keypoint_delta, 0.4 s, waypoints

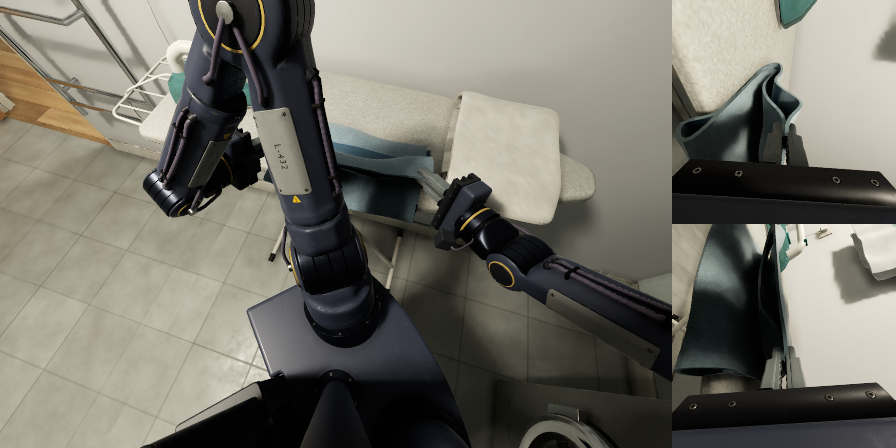R 173 441 323, -47 20 86, 9 -96 27, 5. L -130 440 416, 62 26 74, 8 -96 27, 5. Camera 1404, 0 90 44, 100 0 0

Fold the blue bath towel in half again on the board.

R493523480502492502501501498 L492524481502500497503491500
